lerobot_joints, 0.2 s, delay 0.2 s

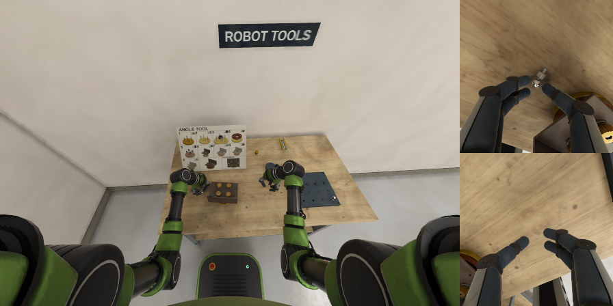R joints 9 3 101 38 -92 110, 502 -218 77, 0 0 -100, -40 -92 0, 23, tips 0 -20 146, 12 20 147, -12 20 147. L joints 1 0 97 35 -77 118, 500 168 32, 0 1 -100, 51 -86 0, 17, tips 0 18 146, 12 -17 147, -12 -17 147. Torso joints 707. Base. Head 0 52. Camera 109 0 887, 62 0 -79, 0 -100 0
{"right_j1.pos": 9.0, "right_j2.pos": 2.7, "right_j3.pos": 101.1, "right_j4.pos": 38.5, "right_j5.pos": -91.6, "right_j6.pos": 109.7, "right_grip.pos": 18, "right_thumb_x.pos": 0.0, "right_thumb_y.pos": -20.4, "right_thumb_z.pos": 145.8, "right_index_x.pos": 11.5, "right_index_y.pos": 19.5, "right_index_z.pos": 146.5, "right_middle_x.pos": -11.5, "right_middle_y.pos": 19.6, "right_middle_z.pos": 146.6, "left_j1.pos": 1.1, "left_j2.pos": -0.2, "left_j3.pos": 96.9, "left_j4.pos": 34.7, "left_j5.pos": -76.6, "left_j6.pos": 117.5, "left_grip.pos": 14, "left_thumb_x.pos": 0.0, "left_thumb_y.pos": 17.6, "left_thumb_z.pos": 146.0, "left_index_x.pos": 11.5, "left_index_y.pos": -17.3, "left_index_z.pos": 146.8, "left_middle_x.pos": -11.5, "left_middle_y.pos": -16.6, "left_middle_z.pos": 146.8, "t1.pos": 707.5, "forward.pos": 0.0, "left.pos": 0.0, "turn_left.pos": 0.0, "pan.pos": 0.0, "tilt.pos": 51.6}

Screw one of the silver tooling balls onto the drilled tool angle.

{"right_j1.pos": 9.0, "right_j2.pos": 2.7, "right_j3.pos": 101.1, "right_j4.pos": 38.5, "right_j5.pos": -91.6, "right_j6.pos": 109.7, "right_grip.pos": 18, "right_thumb_x.pos": 0.0, "right_thumb_y.pos": -20.4, "right_thumb_z.pos": 145.8, "right_index_x.pos": 11.5, "right_index_y.pos": 19.8, "right_index_z.pos": 146.5, "right_middle_x.pos": -11.5, "right_middle_y.pos": 19.7, "right_middle_z.pos": 146.5, "left_j1.pos": 0.7, "left_j2.pos": 0.1, "left_j3.pos": 94.6, "left_j4.pos": 34.9, "left_j5.pos": -74.8, "left_j6.pos": 116.7, "left_grip.pos": 14, "left_thumb_x.pos": 0.0, "left_thumb_y.pos": 17.6, "left_thumb_z.pos": 146.0, "left_index_x.pos": 11.5, "left_index_y.pos": -17.4, "left_index_z.pos": 146.8, "left_middle_x.pos": -11.5, "left_middle_y.pos": -16.7, "left_middle_z.pos": 146.8, "t1.pos": 707.5, "forward.pos": 0.0, "left.pos": 0.0, "turn_left.pos": 0.0, "pan.pos": 0.0, "tilt.pos": 51.6}
